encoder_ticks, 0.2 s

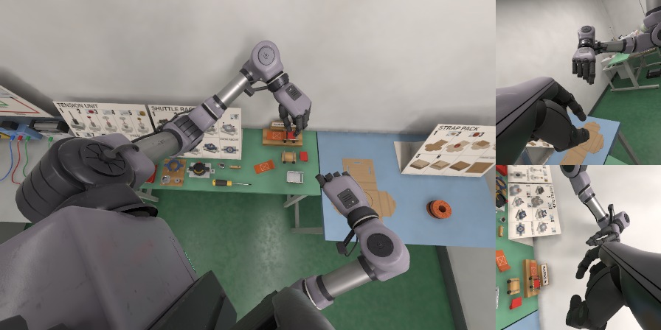R joints 10 -8 109 -136 88 87, 471 3 441, 52 25 -82, -11 97 23, 14, tips 16 26 108, 23 67 109, 5 43 74, -11 40 66, -27 38 59. L joints 24 27 83 -95 97 113, 479 202 463, -3 -39 -92, -18 91 -38, 4, tips 15 -33 125, 22 -60 125, 5 -43 74, -11 -40 66, -27 -38 60. Torso joints 777. Base. Head 55 72. Camera 190 43 1011, 18 26 -95, 82 -58 0
2162,1961,3285,504,3051,3035,14,16,26,108,23,67,109,5,43,74,-11,40,66,-27,38,59,2323,2350,2994,971,3150,3336,4,15,-33,125,22,-60,125,5,-43,74,-11,-40,66,-27,-38,60,777,0,0,2048,2669,2863

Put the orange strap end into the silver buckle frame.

2163,1962,3284,507,3050,3035,14,16,26,108,23,67,110,5,43,74,-11,40,65,-27,38,59,2325,2349,2992,970,3152,3336,4,15,-33,125,21,-60,125,5,-43,75,-11,-40,66,-27,-38,60,777,-4,-46,2132,2669,2867
